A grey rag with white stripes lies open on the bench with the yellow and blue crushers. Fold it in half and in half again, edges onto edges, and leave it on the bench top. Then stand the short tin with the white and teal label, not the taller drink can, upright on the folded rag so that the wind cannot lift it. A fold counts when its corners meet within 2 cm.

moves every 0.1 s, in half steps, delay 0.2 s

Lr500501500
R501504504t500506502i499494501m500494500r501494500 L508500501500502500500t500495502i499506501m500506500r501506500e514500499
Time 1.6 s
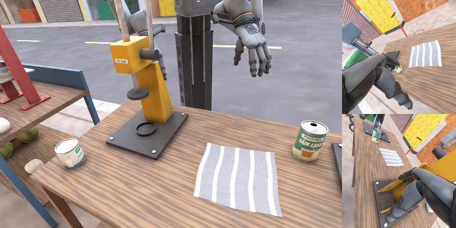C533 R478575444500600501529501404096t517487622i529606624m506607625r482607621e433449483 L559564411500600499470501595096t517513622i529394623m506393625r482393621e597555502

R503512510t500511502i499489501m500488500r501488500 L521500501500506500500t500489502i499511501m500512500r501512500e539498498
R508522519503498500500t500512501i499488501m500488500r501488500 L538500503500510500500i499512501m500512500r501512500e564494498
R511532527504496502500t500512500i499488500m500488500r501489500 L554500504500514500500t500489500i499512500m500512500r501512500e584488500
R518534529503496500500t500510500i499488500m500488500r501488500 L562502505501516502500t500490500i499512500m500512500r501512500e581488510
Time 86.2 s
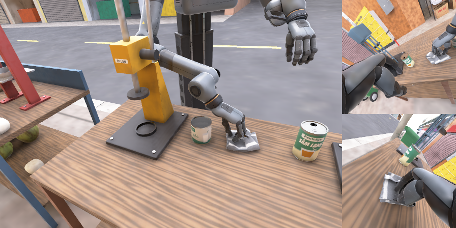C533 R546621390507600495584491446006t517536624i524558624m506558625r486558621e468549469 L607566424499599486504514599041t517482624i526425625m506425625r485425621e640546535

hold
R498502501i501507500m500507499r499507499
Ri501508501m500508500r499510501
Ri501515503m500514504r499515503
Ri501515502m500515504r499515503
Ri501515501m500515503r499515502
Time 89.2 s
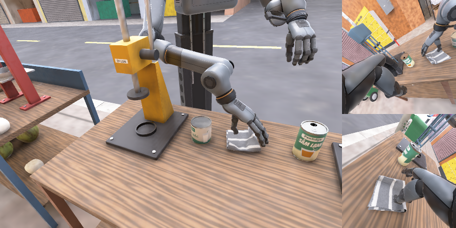C533 R550614384494600504584507446082t517535624i532630609m506636615r480631609e475545459 L607566424499599486504514599041t517482624i526425625m506425625r485425621e640546535

R479480542501500502500
R472484555504500505500
R469492565505500506500
R470496566506500508500
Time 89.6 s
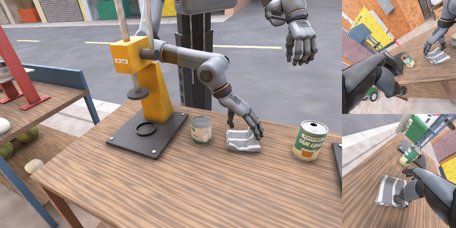C533 R546611391493600505584509446081t517535624i532630610m506636615r480631609e470546463 L607566424499599486504514599041t517482624i526425625m506425625r485425621e640546535

R472506562505500509500
R475516555506500508500
R481524540505500506500
R492530516
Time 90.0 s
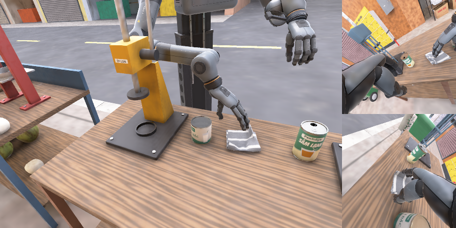C533 R539611406487599508583516447081t517535624i532630610m506636615r480631609e459547473 L607566424499599486504514599041t517482624i526425625m506425625r485425621e640546535

R504524499
R513512490
R519504488
R521500488
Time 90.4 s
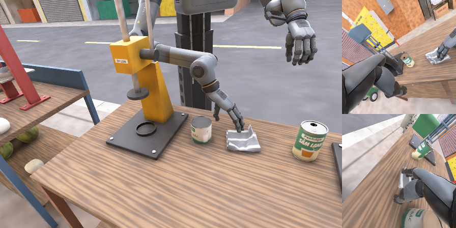C533 R538616407485598509583517447081t517535624i532629610m506636615r480631609e460548474 L607566424499599486504514599041t517482624i526425625m506425625r485425621e640546535

R520500487
R519500485
R519502488
R517504489
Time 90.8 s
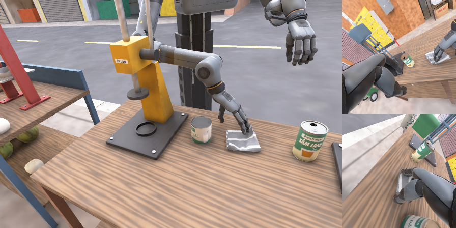C533 R543616404485598509583518447081t517535624i532629610m506636615r480631609e465548470 L607566424499599486504514599041t517482624i526425625m506425625r485425621e640546535

R513506490
R511508494
R509506495
R506504495
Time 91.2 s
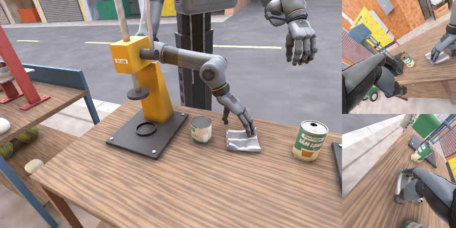C533 R546617402485598509583518447081t517535624i532629610m506636615r480631609e468549468 L607566424499599486504514599041t517482624i526425625m506425625r485425621e640546535

R503504498
hold
hold
hold
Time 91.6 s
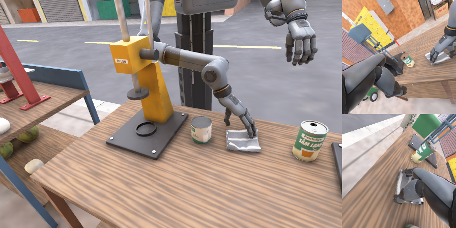C533 R547618402485598509583517447081t517535624i532629610m506636615r480631609e470549468 L607566424499599486504514599041t517482624i526425625m506425625r485425621e640546535

R500502500
R500504500
R500504500
hold
R500502500
hold
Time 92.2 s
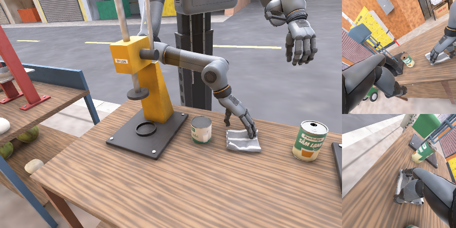C533 R547619402485598509583517447081t517535624i532629610m506636615r480631609e470549468 L607566424499599486504514599041t517482624i526425625m506425625r485425621e640546535

R500494500
R500490503499500498500
R502496506493500488500
R506504511487500477500
R503512513483500475500
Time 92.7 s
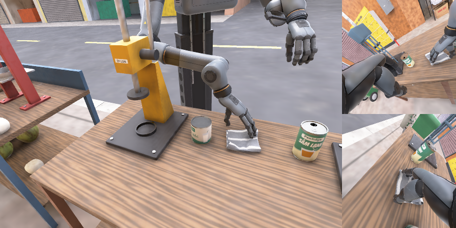C533 R547618402486599509583517447081t517535624i532629610m506636615r480631609e469549468 L607566424499599486504514599041t517482624i526425625m506425625r485425621e640546535

R500514510484500477500
R498514507489500483500
R498512501493500491500
R500508500
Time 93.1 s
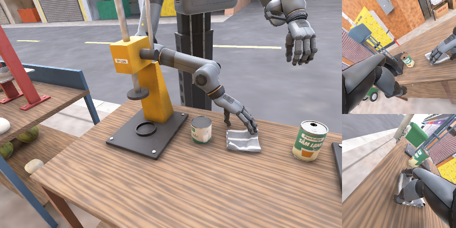C533 R549620404505600498584495446081t517535624i532629610m506636615r480631609e464551478 L607566424499599486504514599041t517482624i526425625m506425625r485425621e640546535

hold
hold
hold
R499502498
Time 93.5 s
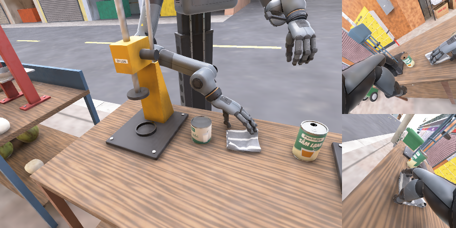C533 R549621404507600495584491446081t517536624i532629610m506636615r480631609e464551478 L607566424499599486504514599041t517482624i526425625m506425625r485425621e640546535

hold
R498504494
R498502491
R497502490
R497502487
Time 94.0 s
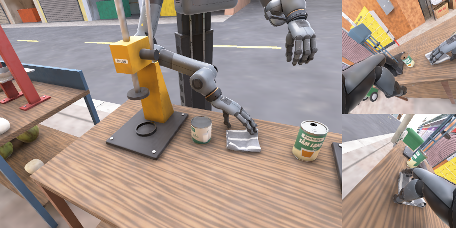C533 R549621403507600495584491446081t518536624i532629610m506636615r480631609e464551477 L607566424499599486504514599041t517482624i526425625m506425625r485425621e640546535

R497502487
R497502487
R497502490
R497502490
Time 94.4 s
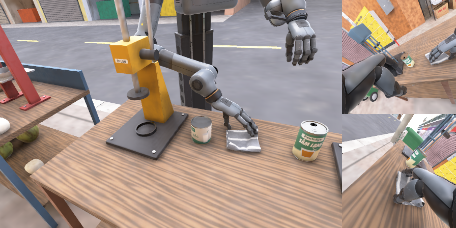C533 R548621400507600495584491446081t518536624i532629610m506636615r480631609e464550475 L607566424499599486504514599041t517482624i526425625m506425625r485425621e640546535

R497502487
R497502487
R497502490
R497502490
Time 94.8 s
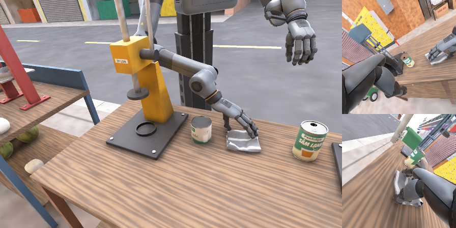C533 R548621398507600495584491446081t518536624i532629610m506636615r480631609e465550474 L607566424499599486504514599041t517482624i526425625m506425625r485425621e640546535

hold
hold
hold
R497500502
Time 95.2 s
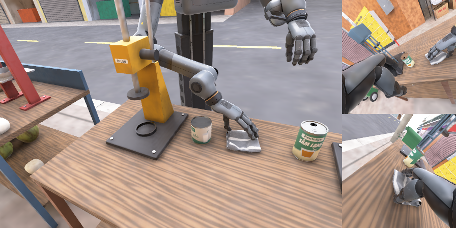C533 R547621397507600495584491446081t518536624i532629610m506636615r480631609e465549473 L607566424499599486504514599041t517482624i526425625m506425625r485425621e640546535

R494500505
R494498505
R494498505
hold
hold
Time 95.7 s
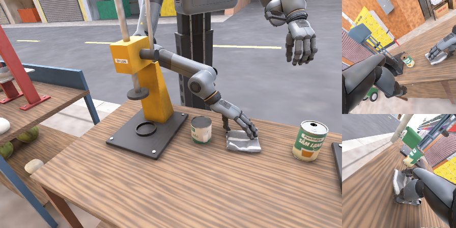C533 R546621397507600495584491446081t518536624i532629610m506636615r480631609e464549474 L607566424499599486504514599041t517482624i526425625m506425625r485425621e640546535

hold
R505490509t499466500i497472515m500465510r503471512
R506482518t499472500i496466515m500460510r503465512
R506478518498510497500i497471510m500467505r503471508
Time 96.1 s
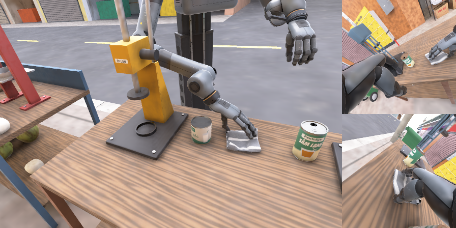C533 R546621398507600495584492446081t517535624i532629611m506635616r480630610e463549474 L607566424499599486504514599041t517482624i526425625m506425625r485425621e640546535

R507478512497522492500t500495498i499486502r501485501
R509478511495526491500t500500499i499490500m500491500r501488500
R507480509495526494500t500502499i499488500m500488500r501488500
R503486508494528495500t500506500i499489500m500488500r501488500
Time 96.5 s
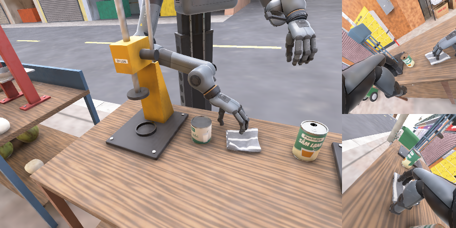C533 R548616401510599493577488438069t517509624i528594625m506595624r483593621e465553483 L607566424499599486504514599041t517482624i526425625m506425625r485425621e640546535

R502494506492528496500t500509500i499489500m500488500r501488500
R501498504493526498500t500509500i499488500m500488500r501488500
R500502503493526498500t500509500i499488500m500488500r501488500
R500504503493528498500t500509500i499487500m500488500r501488500e546512546
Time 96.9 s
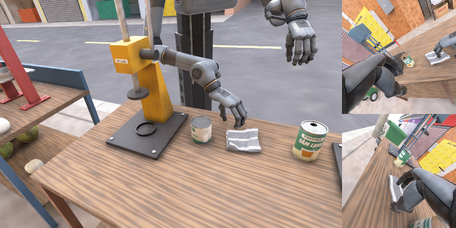C533 R548613402512598486562482424047t517516624i526579625m506580625r485578621e473558496 L607566424499599486504514599041t517482624i526425625m506425625r485425621e640546535

R500504503493528498500t500509500i499489500m500488500r501490500e538506536
R500502500493528498500t500510500i499493500m500495500r500495500e537504532
R500506503495528496500t500504500m500495500r500497500e538502529
R500506503495526496500t500504500e535502526
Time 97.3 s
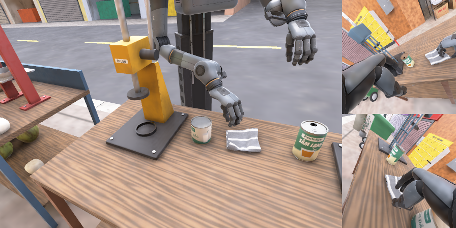C533 R548613402510597479545477414021t517527624i525564625m506565625r486564621e482560505 L607566424499599486504514599041t517482624i526425625m506425625r485425621e640546535

R500504503493526498500t501504499i500497499e533500523
R501504502493528498500t500502500i500499500e529500518
R501504502493526498500e524500512
R498504501496520498500i500501500e514500505
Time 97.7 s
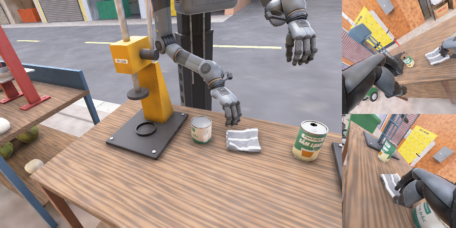C533 R548614402507596473526472407012t517532623i525561625m506562625r486562621e489560510 L607566424499599486504514599041t517482624i526425625m506425625r485425621e640546535

R500502500496514498500
Re502500499
hold
hold
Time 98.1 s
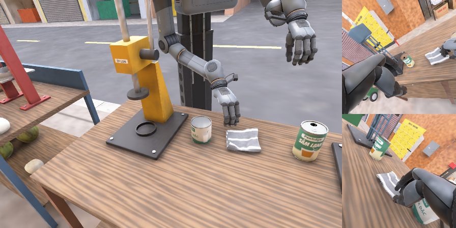C533 R548615402505595469512469406013t517532624i525561625m506562625r486562621e491560510 L607566424499599486504514599041t517482624i526425625m506425625r485425621e640546535

hold
R500510500e495500494
R499520498e489502486
R499524498e486502483
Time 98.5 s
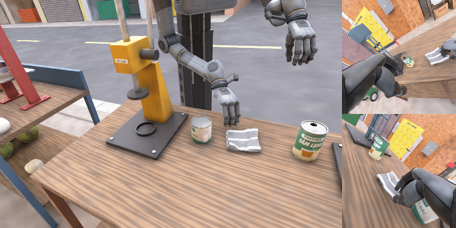C533 R548615402505595469512469406013t517532624i525561625m506562625r486562621e491560510 L607566424499599486504514599041t517482624i526425625m506425625r485425621e640546535

R498520497e486500483
R499512496e489500483
R499506496e489500486
R499504498e493500491
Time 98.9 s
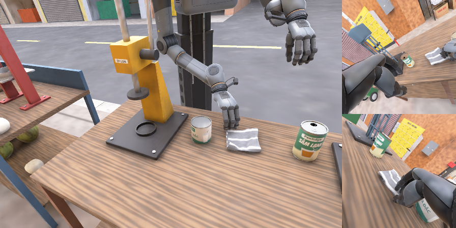C533 R548620402505595469512469406013t517532624i525561625m506562625r486562621e488560506 L607566424499599486504514599041t517482624i526425625m506425625r485425621e640546535

Re496500495
hold
hold
R499502498t500499500
